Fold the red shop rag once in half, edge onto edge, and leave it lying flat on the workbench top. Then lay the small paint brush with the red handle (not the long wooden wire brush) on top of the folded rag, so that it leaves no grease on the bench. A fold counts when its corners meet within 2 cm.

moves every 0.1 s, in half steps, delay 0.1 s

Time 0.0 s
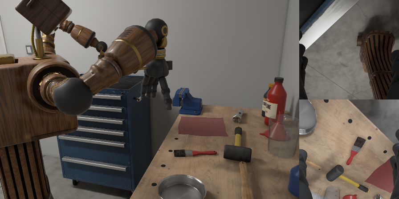C518 R506569457500600500455500589126t500425645i523574647m500574647r477574647e450549404 L421598659500600500545500411126t500576645i523426647m500426647r477426647e348496649

hold
Ri500503499r500503499
Ri500511495r500511495
Ri500517491r500517491
Ri500521487r500521487
Ri500517489r500517489
Ri500511492r500511492
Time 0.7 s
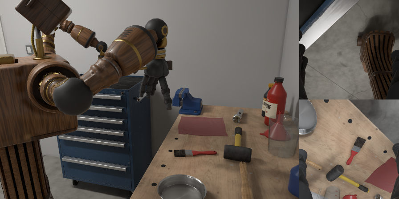C518 R506569457500600500455500589126t500425645i523592637m500574647r477592637e450549404 L421598659500600500545500411126t500576645i523426647m500426647r477426647e348496649

Ri500507494r500507494
hold
Rt500501500m500499500
R501500503t500509500m500491500
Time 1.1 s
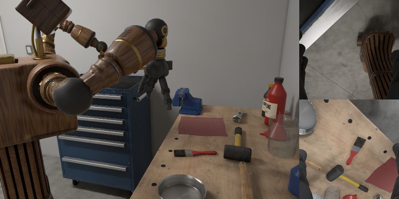C518 R506569457500600500455500589126t500424645i523601630m500574647r477601630e450549404 L421598659500600500545500411126t500576645i523426647m500426647r477426647e348496649

R504500511t500512500m500488500
R503498512t500511500m500489500
R500496509t500509499m500490499
R501498503t500507499m500489499
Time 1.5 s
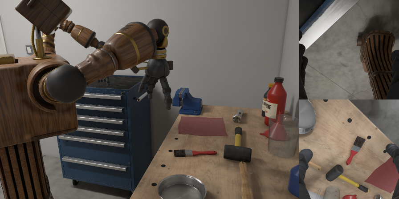C518 R506569459500600499455500589107t500436645i523602629m500561647r477602629e446538405 L421598659500600500545500411126t500576645i523426647m500426647r477426647e348496649

Rt500506500m500489500
Rt500507500m500488500
Rt500507500m500487500
Rt500508500m500488500
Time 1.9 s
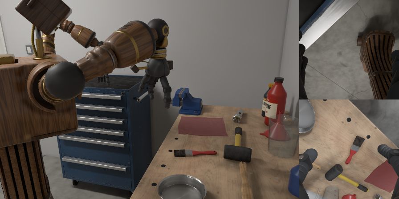C518 R507569458500600500455500589090t500442645i523602629m500549647r477602629e446538405 L421598659500600500545500411126t500576645i523426647m500426647r477426647e348496649

R497498501t500509500m500490500
R498498499t500509500m500495500
Rt500509500m500496500
Rt500509500m500498500
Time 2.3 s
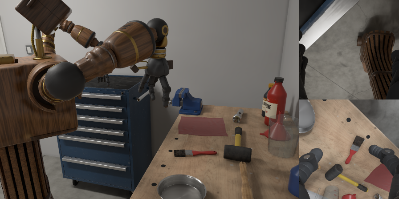C518 R506569459500600500455500589067t500452645i523602629m500537647r477602629e446538405 L421598659500600500545500411126t500576645i523426647m500426647r477426647e348496649

Rt500509500
Rt500499500m500497500
R498494499t500502500i500499502m500492499r500499502e500498500 L498494499
R498486499i500501500m500499500r500501500e500490500 L498484499e498486499
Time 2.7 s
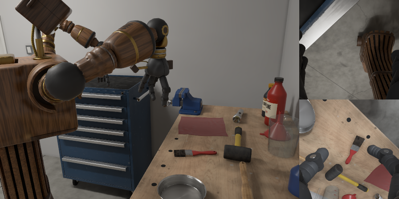C518 R506568459500600500455500589058t500458645i523602629m500534647r477602629e446538405 L421598659500600500545500411126t500576645i523426647m500426647r477426647e348496649

R500476500t500505499i500499501m500496499r500499501e502478501 L500476500e500476500
R500466500i500500499m500504500r500500499e502468501 L500466500e502466501
R500458500t500504500e497456501 L500458500e500458500
R500450500t500502500e492438503 L500450500e497456496
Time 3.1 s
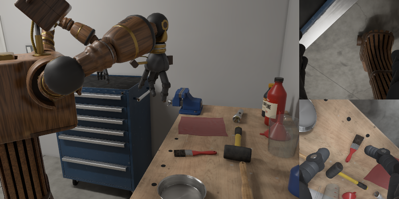C518 R506562458500600500455500589053t500462645i523599632m500532646r477599632e446531405 L421592659500600500545500411126t500576645i523426647m500426647r477426647e348488649

R500448500i500502498r500502498e489434504 L500448500e497456496
R498454499e497450501 L498454499e498458499
R498460499e500462500 L498460499e500460500
R500460500i500502498r500502498e500458500 L500460500e500462500
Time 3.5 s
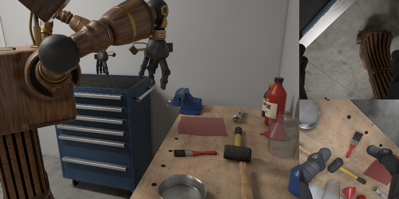C518 R506552458500600500455500589054t500463645i523598633m500534646r477598633e445519405 L421581659500600500545500411126t500576645i523426647m500426647r477426647e347479648

R502460501e500460500 L502462501e502462501
R500460500e500462500 L500460500e502460501
R498462499i500503498r500503498e503464499 L498462499e500460500
R498458499e500460500 L498460499e500460500
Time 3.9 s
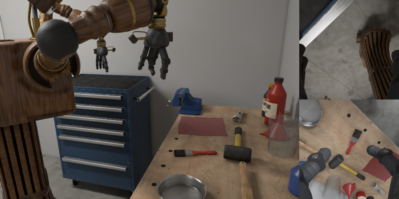C518 R506543458500600500455500589054t500463645i523596635m500534646r477596635e445510405 L421572659500600500545500411126t500576645i523426647m500426647r477426647e347470648

R500456500i500504497r500504497e497456501 L500458500e500460500
R500460500i500505496r500505496e500460500 L500460500e500460500
R500462500e500462500 L500460500e500460500
R500462500e503466499 L500462500e502462501
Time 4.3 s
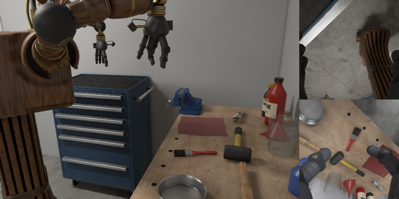C518 R506534458500600500455500589054t500463645i523601631m500534646r477601631e444500405 L421564659500600500545500411126t500576645i523426647m500426647r477426647e347461648

R500460500e500460500 L500460500e500460500
R500460500e500460500 L498460499e500460500
R498460499e500462500 L498460499e500460500
R497460501e500464500 L500462500e500462500
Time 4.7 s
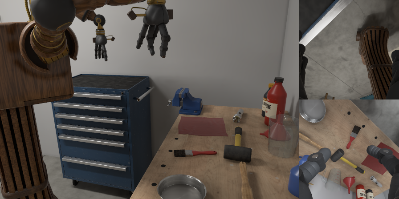C518 R507525458500600500455500589054t500463645i523603629m500534646r477603629e445492405 L421555659500600500545500411126t500576645i523426647m500426647r477426647e347452649

R500462500e500464500 L500462500e500462500
R500462500e503466499 L500462500e500462500
R500466500e505474498 L500466500e501462503
R500472500e512492497 L500472500e504466506
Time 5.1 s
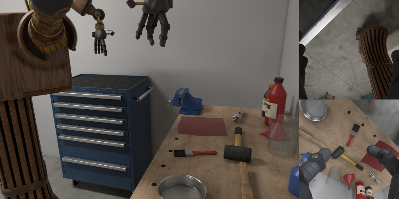C518 R506517458500600500455500589054t500463645i523603629m500534646r477603629e445484405 L421546659500600500545500411126t500576645i523426647m500426647r477426647e348444649

R500482500e508496497 L498482499e502478505
hold
hold
hold
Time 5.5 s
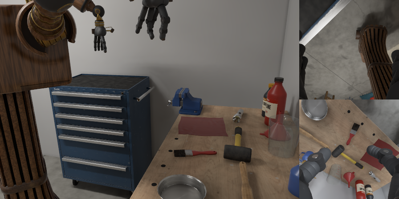C518 R507514458500600500455500589054t500463645i523603629m500534646r477603629e446484405 L421544659500600500545500411126t500576645i523426647m500426647r477426647e348441650

hold
hold
hold
R500500500
R500502504502498501500
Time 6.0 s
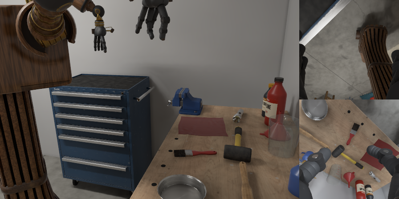C518 R506514458500600500455500589054t500463645i523603629m500534646r477603629e446484405 L421543659500600500545500411126t500576645i523426647m500426647r477426647e348441649

R497506510505496503500
R497510516509494504500
R497512521511492505500
R497516525514490509500
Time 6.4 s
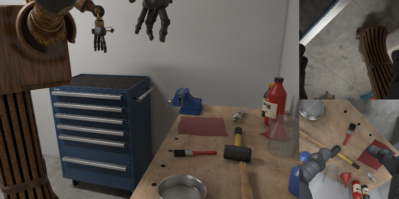C518 R506515461498600504452496588054t500463645i523603629m500534646r477603629e447486405 L421543659500600500545500411126t500576645i523426647m500426647r477426647e348441649

R496518531518488509500
R495520538520486510500
R493522541522484510500
R492520545526484510500
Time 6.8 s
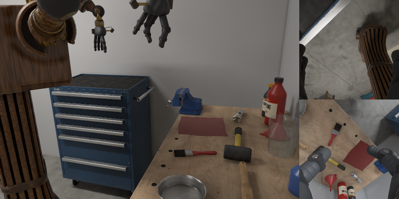C518 R505519468491598516445482582054t500463645i523603629m500534646r477603629e449487405 L421543659500600500545500411126t500576645i523426647m500426647r477426647e348441649

R489520550530484512500
R490520553533484514500
R489518555536486513500
R487514558540486513500e520548501
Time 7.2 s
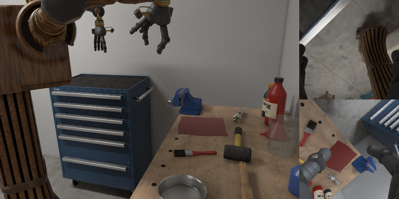C518 R503525481477590537438457565054t500463645i523603629m500534646r477603629e453495406 L421543659500600500545500411126t500576645i523426647m500426647r477426647e348441649

R488510561544486515500e512536503
R491508560546490516500e512536503 L500498500
R494504559547494514500e513544504
R496498558548496515500e507550503
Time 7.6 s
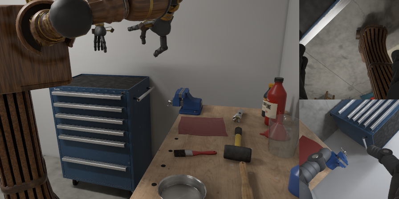C518 R500527495464570562439432541054t500463645i523603629m500534646r477603629e455503406 L421543659500600500545500411126t500576645i523426647m500426647r477426647e348441649

R500494555553500515500
R509492551555506515500
R517490544554512517500
R526488537552516516500
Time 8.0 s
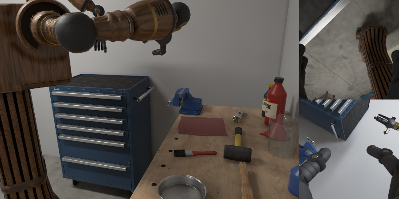C518 R501524507460535584448415511054t500463645i523603629m500534646r477603629e456512407 L421543659500600500545500411126t500576645i523426647m500426647r477426647e348440650

R536490531552522516500
R546496520551528518500
R556506507545534522500
R565516498542538523500
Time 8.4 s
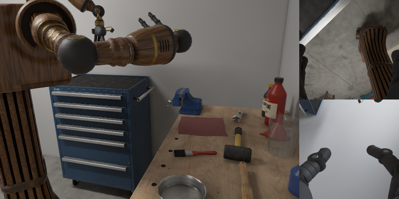C518 R510522513475495597459410484054t500463645i523603629m500534646r477603629e454526408 L421543659500600500545500411126t500576645i523426647m500426647r477426647e348440650

R572528488539544525500
R578544478533548527500
R579564465525550530500
R578586453521552535500
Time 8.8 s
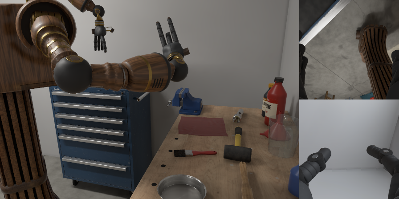C518 R528530509511466593469410471054t500463645i523603629m500534646r477603629e448540410 L421543659500600500545500411126t500576645i523426647m500426647r477426647e348440650

R571608446515554538500
R559628438509554542500
R545648431502550546500
R526668428498548550500
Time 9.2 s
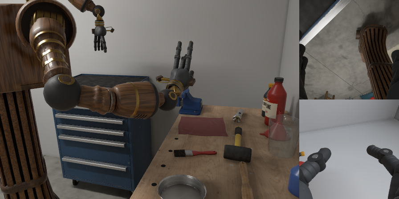C518 R543555495557468576485405471054t500463645i523603629m500534646r477603629e437551411 L421543659500600500545500411126t500576645i523426647m500426647r477426647e348440650

R505682427493544555500
R483690430492538558500
R476672453493532556500
R492618498495520547500
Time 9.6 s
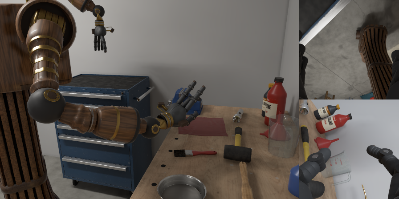C518 R543597479584501554517405475054t500463645i523603629m500534646r477603629e424561413 L421543659500600500545500411126t500576645i523426647m500426647r477426647e348440650

R517560544500508536500
R530526570504500529500
R530512584506494525500
R525504590506490525500
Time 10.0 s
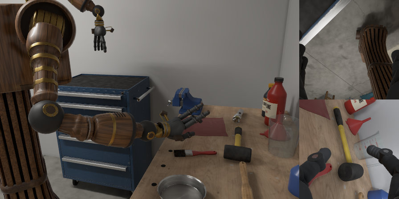C518 R546610487585520549538412472054t500463645i523603629m500534646r477603629e424570422 L421543659500600500545500411126t500576645i523426647m500426647r477426647e348440650

R518500591506486525500
R511502583504486524500
R506508570500488527500
R504512560498488528500
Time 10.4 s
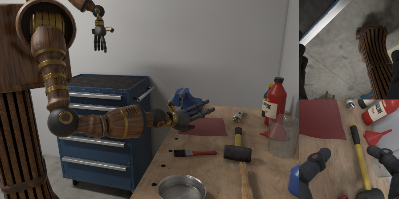C518 R550611509574535558558423473054t500463645i523603629m500534646r477603629e432580439 L421543659500600500545500411126t500576645i523426647m500426647r477426647e348440650

R501512552495488529500
R498510550493488528500
R494506548494488526500e534516543
R493502547494486526500
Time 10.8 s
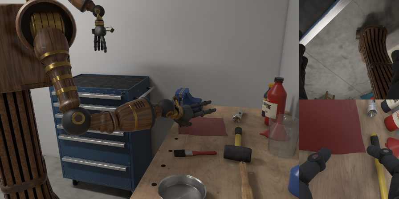C518 R550614521559551562575436481054t500463645i523603629m500534646r477603629e439584449 L421543659500600500545500411126t500576645i523426647m500426647r477426647e348441650

R489498546494488526500
R488494543493488523500
R488496539490490524500
R488500534490492526500
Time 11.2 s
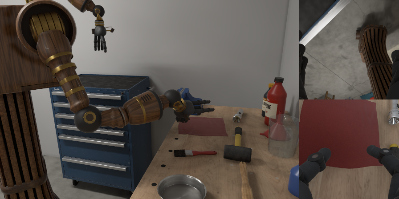C518 R548614531542564564587451491054t500463645i523603629m500534646r477603629e446585459 L421543659500600500545500411126t500576645i523426647m500426647r477426647e348441649

R488508525488498525500
R489516517483504525500
R490520511480510528500
R490520506480512528500
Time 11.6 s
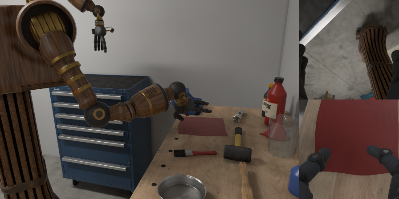C518 R545617536528577557595469495054t500463645i523603629m500534646r477603629e452584470 L421543659500600500545500411126t500576645i523426647m500426647r477426647e348441649

R488518506479514525500
R488512506480514523500
R488508503480514523500
R488504501479514521500
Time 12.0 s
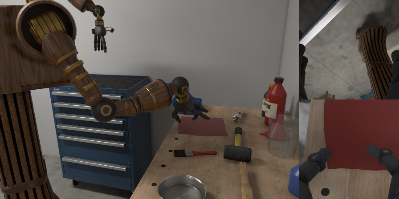C518 R543621537517589542598487488054t500463645i523603629m500534646r477603629e456583480 L421543659500600500545500411126t500576645i523426647m500426647r477426647e348441649

R488502503481512517500
R488498503483512516500
R488496501484512514500
R488496501485512513500
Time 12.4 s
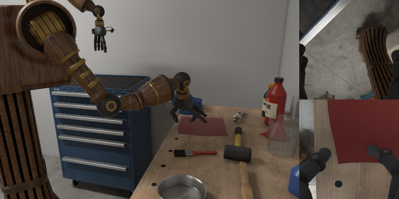C518 R540622537507596528598499479054t500463645i523603629m500534646r477603629e458581488 L421543659500600500545500411126t500576645i523426647m500426647r477426647e348441649

R488494501486510511500
R490492502488508510500
R493492501489508508500
R494496499490506506500
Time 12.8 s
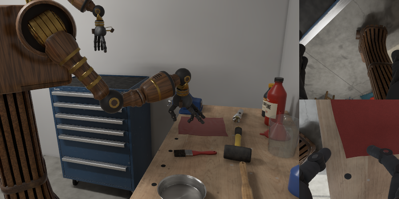C518 R537620537501598518596505471054t500463645i523603629m500534646r477603629e460580493 L421543659500600500545500411126t500576645i523426647m500426647r477426647e348441649

R493496501494504504500
R495496502496504503500
R496496500496504503500
hold
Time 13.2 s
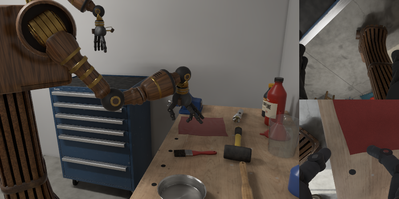C518 R536620537499599514595506468054t500463645i523603629m500534646r477603629e460579494 L421543659500600500545500411126t500576645i523426647m500426647r477426647e348441649

hold
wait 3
R503500499
hold
hold
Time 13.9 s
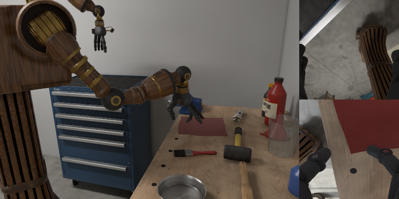C518 R536620537498599513594506467054t500463645i523603629m500534646r477603629e461579495 L421543659500600500545500411126t500576645i523426647m500426647r477426647e348441649

hold
R498516495
R495534491
R495540491
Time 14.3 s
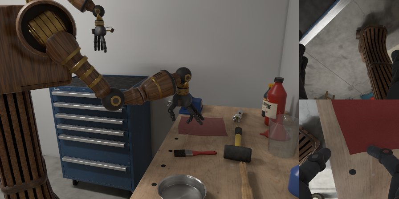C518 R536624536498599513594506467054t500463645i523603629m500534646r477603629e460580494 L421543659500600500545500411126t500576645i523426647m500426647r477426647e348441649

R499534493
R500528496
R499524497
R498520499
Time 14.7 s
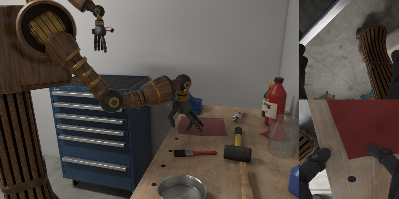C518 R536630535498599513594506467054t500463645i523603629m500534646r477603629e459580493 L421543659500600500545500411126t500576645i523426647m500426647r477426647e348441649

R498518499
R500512500
hold
hold
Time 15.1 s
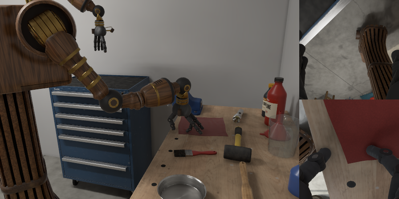C518 R536633535498599513594506467053t500463645i523603629m500534646r477603629e458581493 L421543659500600500545500411126t500576645i523426647m500426647r477426647e348441649

Rm500502501
R497502501m500500501
R488502503t500501500m500501501
R477502507
R471504508m500500501
